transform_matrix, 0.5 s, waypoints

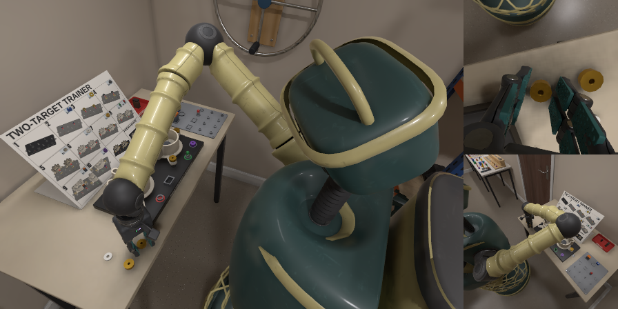R 443 147 22, 0 0 -100, 30 95 0, 36. Base. Camera 101 324 737, 31 -64 -70, -85 -51 9
matrix: -0.955 0.298 -0.002 0.443 0.298 0.955 0.000 0.147 0.002 -0.001 -1.000 0.022; gripper: 0.036
base: 0.000 0.000 0.000

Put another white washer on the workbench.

matrix: -0.952 0.306 -0.003 0.444 0.306 0.952 0.000 0.145 0.002 -0.001 -1.000 0.040
